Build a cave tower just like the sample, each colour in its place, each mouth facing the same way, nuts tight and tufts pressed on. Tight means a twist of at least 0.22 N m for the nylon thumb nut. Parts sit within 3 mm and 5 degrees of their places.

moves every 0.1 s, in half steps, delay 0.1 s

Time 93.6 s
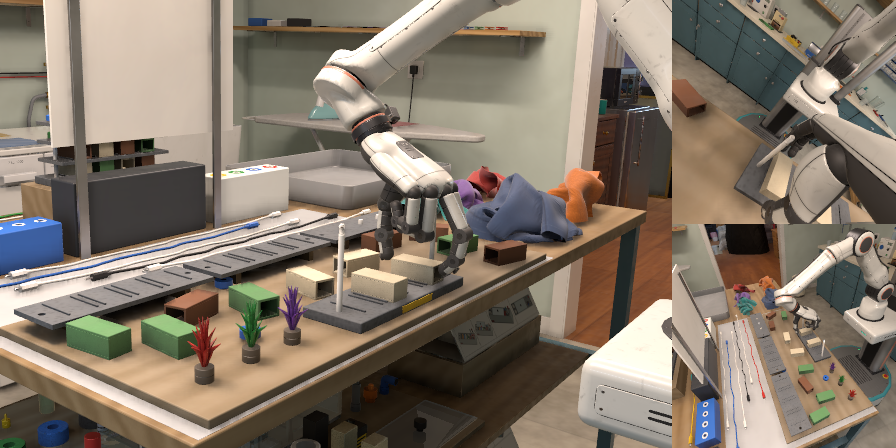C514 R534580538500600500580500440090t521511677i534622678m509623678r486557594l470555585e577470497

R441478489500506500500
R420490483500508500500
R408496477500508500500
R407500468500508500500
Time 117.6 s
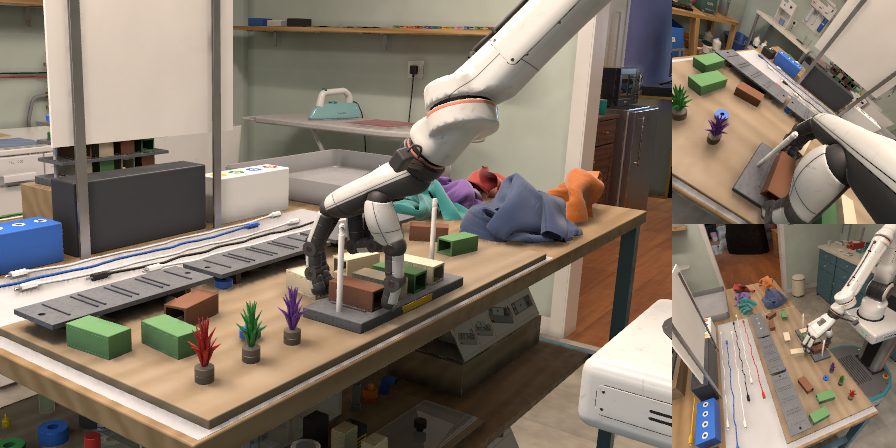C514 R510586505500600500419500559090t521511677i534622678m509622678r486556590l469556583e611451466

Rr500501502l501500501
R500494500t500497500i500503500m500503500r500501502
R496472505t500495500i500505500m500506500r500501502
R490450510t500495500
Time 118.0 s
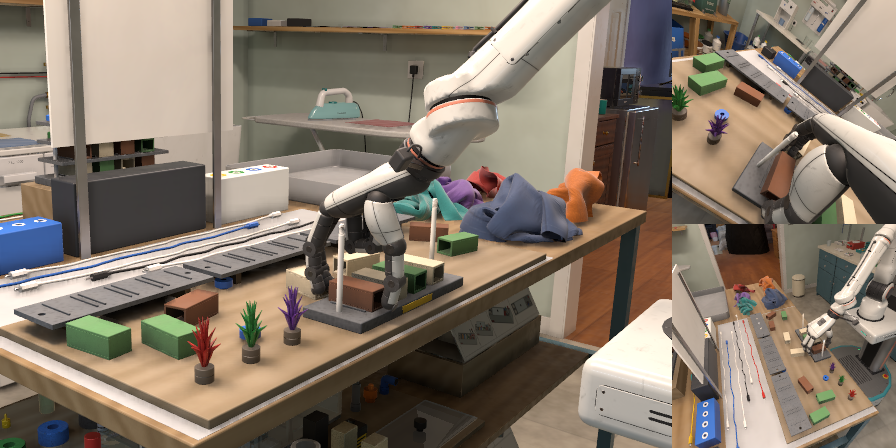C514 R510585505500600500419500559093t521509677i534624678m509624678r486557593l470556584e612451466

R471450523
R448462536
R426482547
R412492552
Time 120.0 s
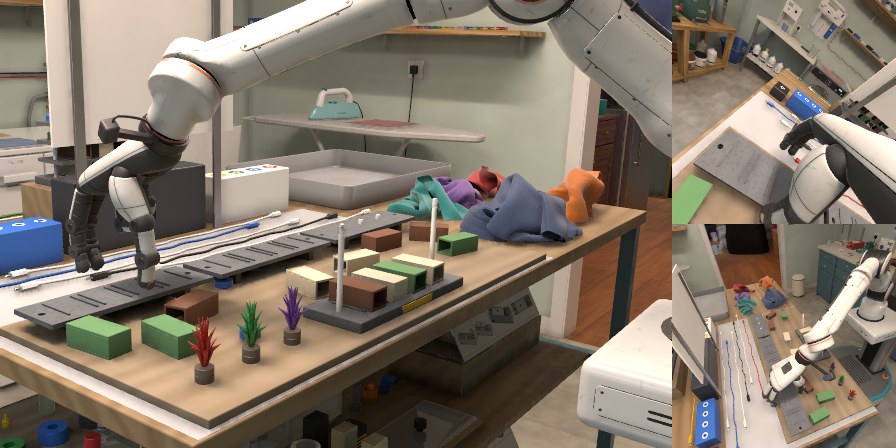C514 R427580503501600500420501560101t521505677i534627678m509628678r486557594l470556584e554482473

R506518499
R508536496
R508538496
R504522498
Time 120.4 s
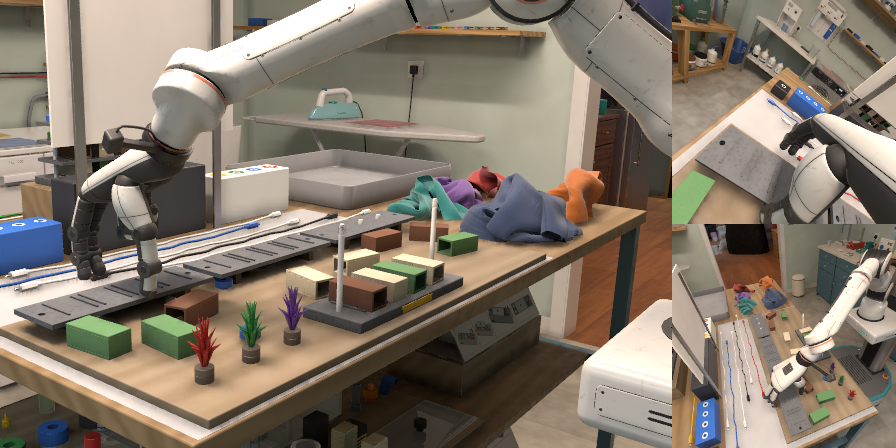C514 R428585502500600500420500560101t521505677i534627678m509628678r486557594l470556584e553483473

R504508501
hold
hold
Rt500503500i500497500m500497500
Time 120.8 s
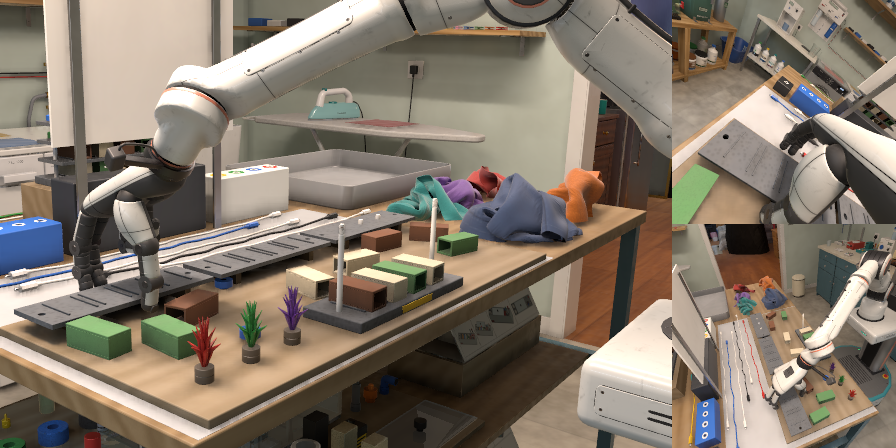C514 R428587502500600500420500560101t521505677i534627678m509628678r486557594l470556584e553483473

Rt500508500i500492500m500492500
Rt500512500i500488500m500488500
Rt500511500i500490500m500489500
Rt500505500i499498500m500498499r500500499
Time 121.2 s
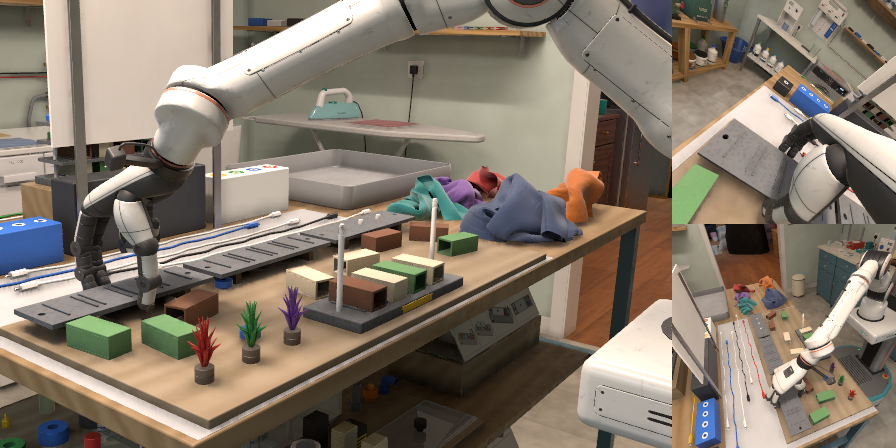C514 R428587502500600500420500560082t521514677i534617678m509617678r486557594l470556584e553484473

Rt501516499i499494500m499495499r500500496l500500497
Rt502528497i499489499m499490497l501500496
Rt502529497i499487499m500488498r500500496l501501496
Rt502531495i499483498m500484497r500500496l501501496
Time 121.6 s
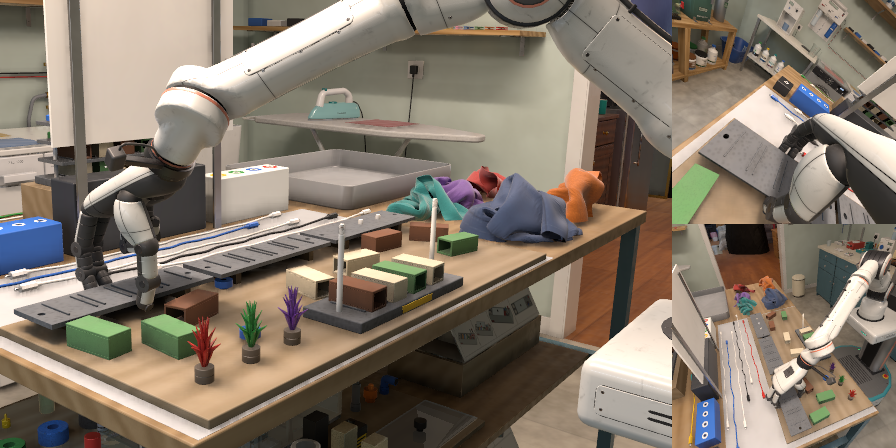C514 R428587502500600500420500560079t521516677i534617678m509617678r486557589l470556580e553483473

R502492501r500500496
R502484501t501529496m500486498r500501496l500501497
R502476501t501528497i499485499r500501496l500501497
R503472500t501526497i499486499m499487498r500501496l500501497
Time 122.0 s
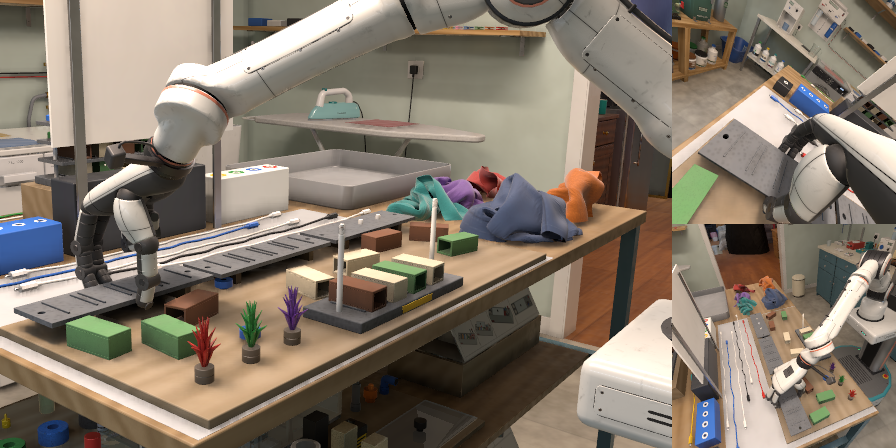C514 R428585503500600500420500560079t521516677i534616678m509617678r486558584l470558576e553483473

R503478500t501525497i499487499m499488498r499501497l500501497
Rt501523497m499489498r499501497
Ri499488499m500489498r499502498l500501498
Rt501522498
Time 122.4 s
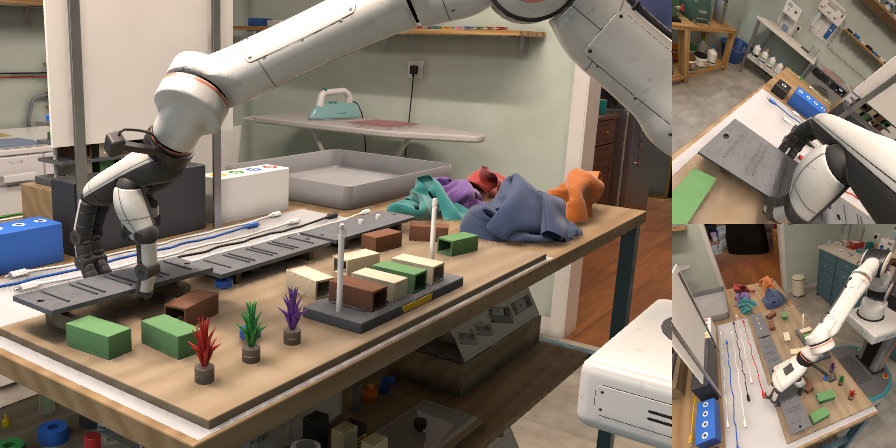C514 R428583502500600500420500560079t521516677i534616678m509617678r486559580l469559573e554482473

R503494500m500490498r500502499
Rr500502499
hold
R503492500
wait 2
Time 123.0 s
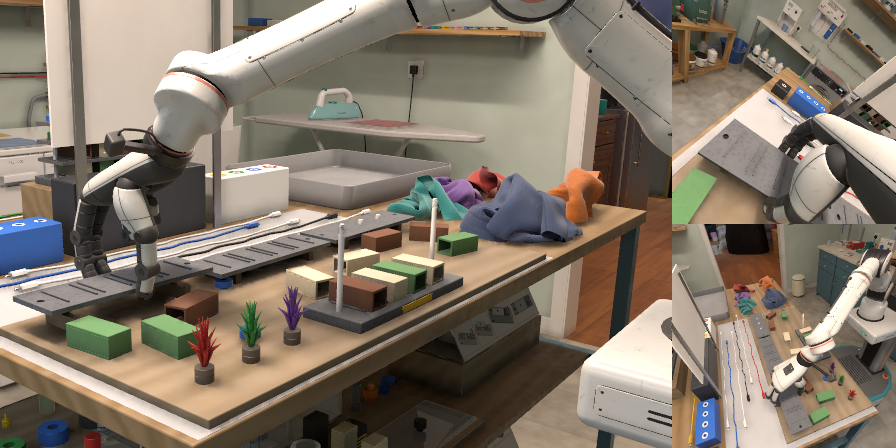C514 R428583502500600500420500560080t521516677i534616678m509617678r486561579l469559572e554482473

hold
R522486507
R544474515
R564464525
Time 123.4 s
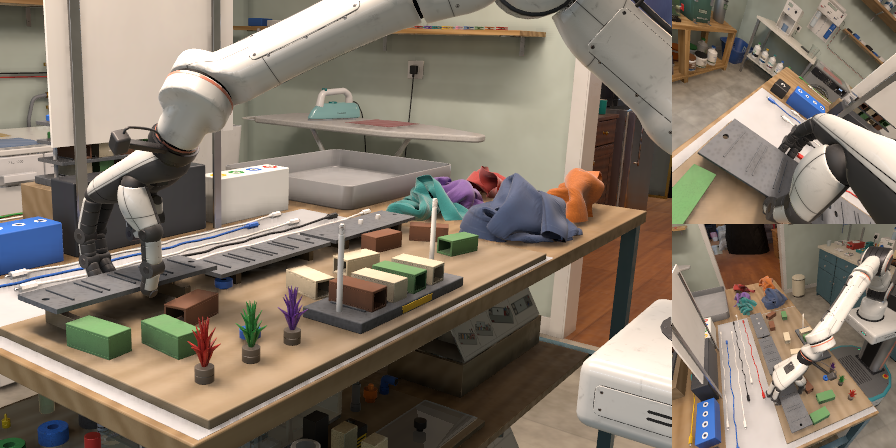C514 R433581504500600500420500560080t521516677i534616678m509617678r486561579l469559572e558478473

R576464529
R586464531
R592462533
R592464533
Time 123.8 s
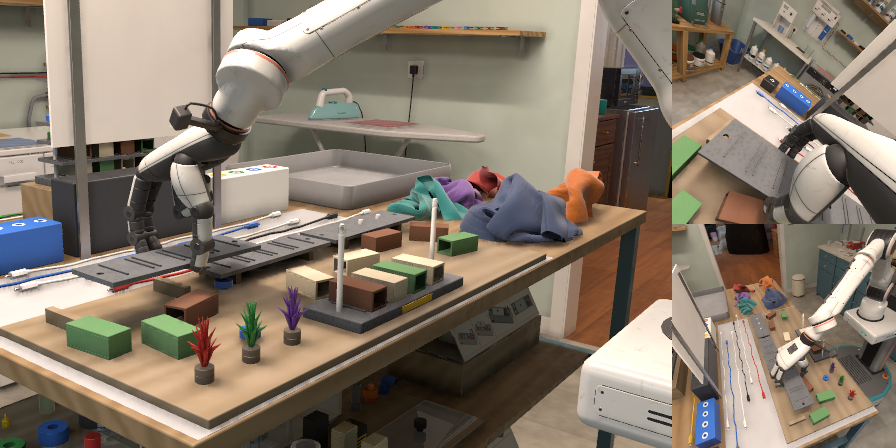C514 R450574510499600500420499560080t521516677i534616678m509617678r486561579l469559572e572466474

R591466532
R592464533
R593462536
R591464535
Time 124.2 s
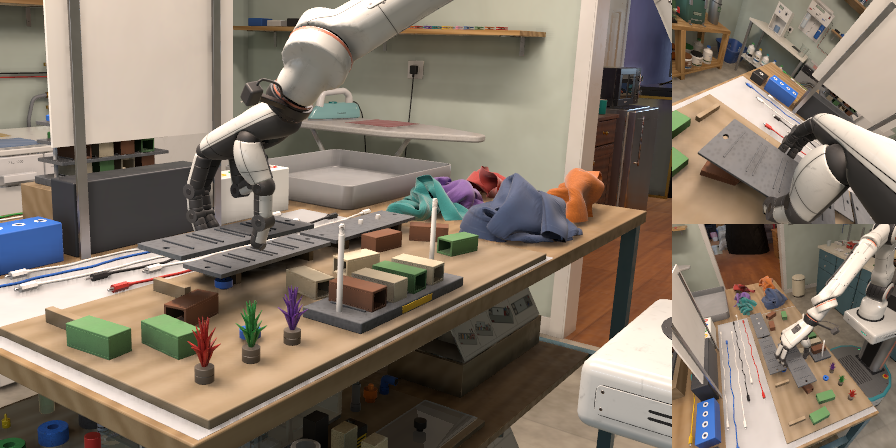C514 R470567518498600500420499560080t521516677i534616678m509617678r486561579l469559572e589457473

R594464534
R592464533
R592464533
R589466534
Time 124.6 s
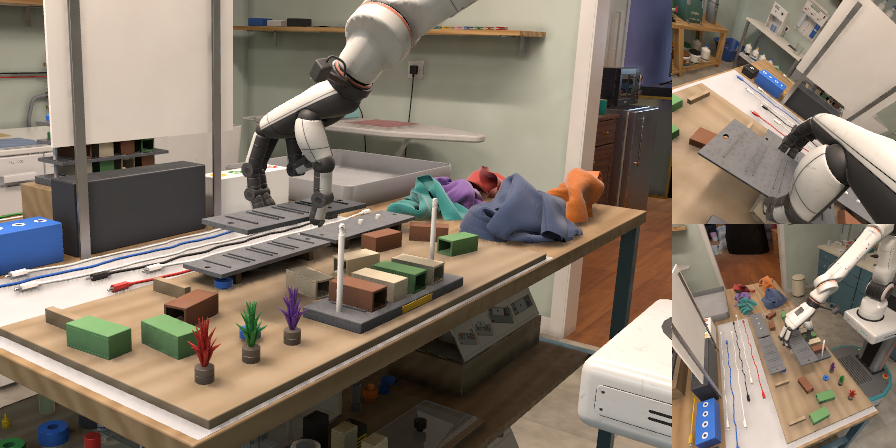C514 R490560525498600500420499560080t521516677i534616678m509617678r486561579l469559572e605452470

R588466532
R579472528
R565478520
R545488506
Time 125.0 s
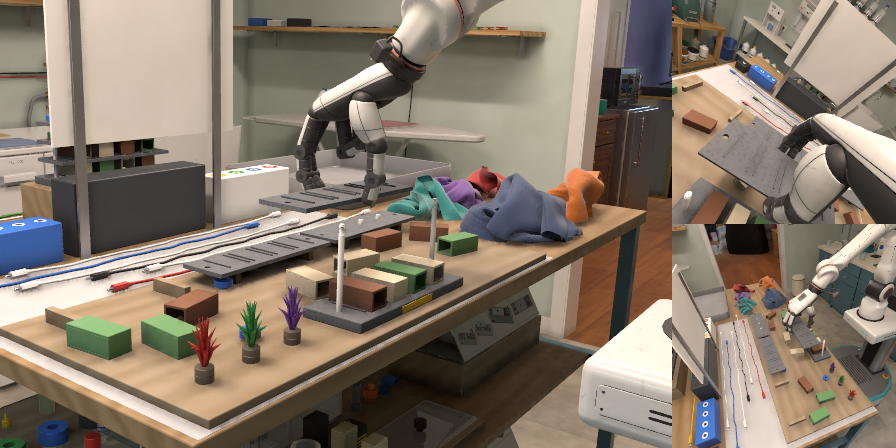C514 R507555531498600500420499560080t521516677i534616678m509617678r486561579l469559572e618450465

R530496493
R519500487
R514500491
R510498493501498498500
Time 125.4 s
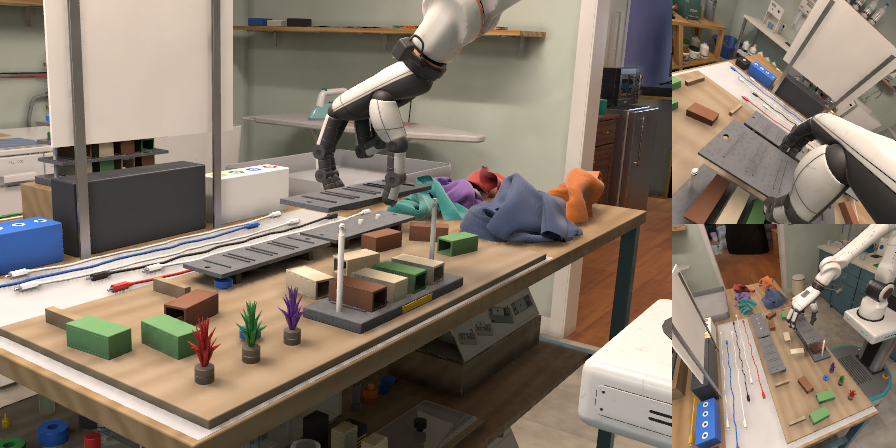C514 R512555529499600500420500560080t521516677i534616678m509617678r486561579l469559572e622450462

R506498495
hold
hold
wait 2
R503496500
